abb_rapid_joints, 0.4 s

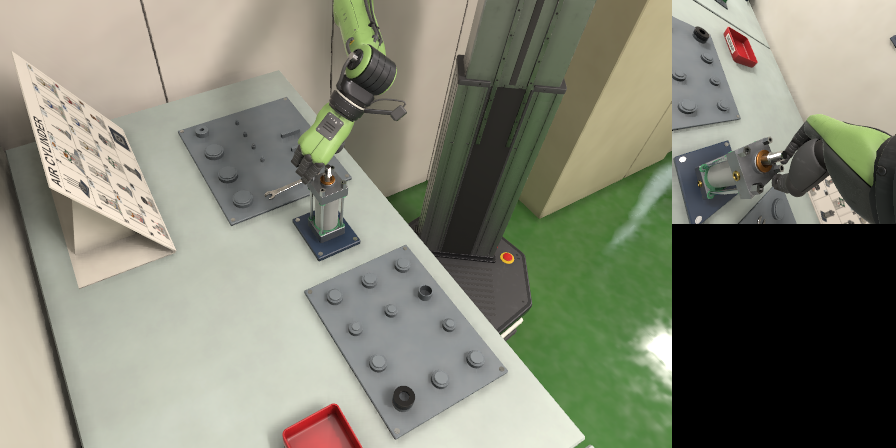R joints -18 42 112 -71 41, 371 -436 160, -13 -31 -94, 90 -43 1, 8, tips 15 30 125, 15 63 125, 6 44 74, -10 40 66. Torso joints 946. Base. Camera 1085 -334 881, -64 -5 -77, -11 99 3
MoveAbsJ [-18.4,41.5,111.5,-71.0,40.5], vmax, fine, tool0;
g_MoveTo 8.3;
Set_thumb [15.3,30.2,124.6];
Set_index [15.2,63.4,125.1];
Set_middle [6.0,43.5,73.9];
Set_ring [-10.3,40.5,66.2];
Set_torso [945.7];
Set_base [0.0,0.0,0.0];

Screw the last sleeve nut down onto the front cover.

MoveAbsJ [-20.9,42.5,112.2,-64.6,27.3], vmax, fine, tool0;
g_MoveTo 8.1;
Set_thumb [15.3,30.6,124.4];
Set_index [15.6,63.0,124.9];
Set_middle [5.7,44.0,73.7];
Set_ring [-10.4,40.4,65.5];
